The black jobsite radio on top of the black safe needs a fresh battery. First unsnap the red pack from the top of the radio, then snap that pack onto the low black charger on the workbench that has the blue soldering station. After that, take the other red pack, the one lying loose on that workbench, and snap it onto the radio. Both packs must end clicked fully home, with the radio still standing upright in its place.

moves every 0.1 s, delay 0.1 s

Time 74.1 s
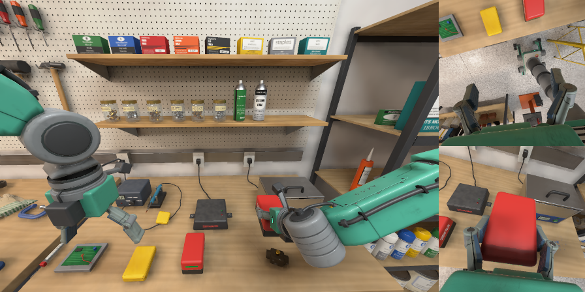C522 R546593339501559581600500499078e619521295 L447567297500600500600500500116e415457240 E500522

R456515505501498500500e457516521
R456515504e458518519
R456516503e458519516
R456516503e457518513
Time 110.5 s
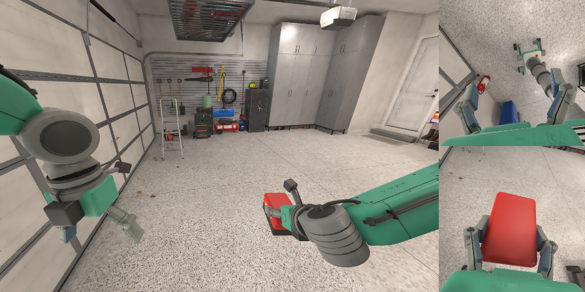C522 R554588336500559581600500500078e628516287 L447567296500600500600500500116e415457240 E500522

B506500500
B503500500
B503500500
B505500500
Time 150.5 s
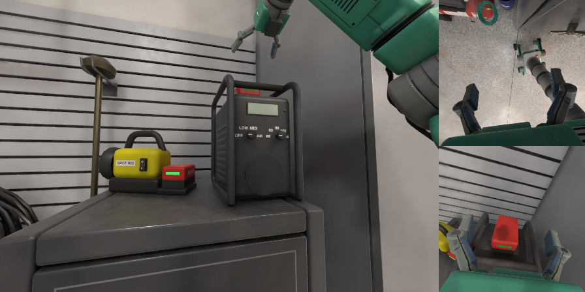C497 R532417362480525595598500521116e585475294 L418579259500600500587500550116e419469194 E470497

done
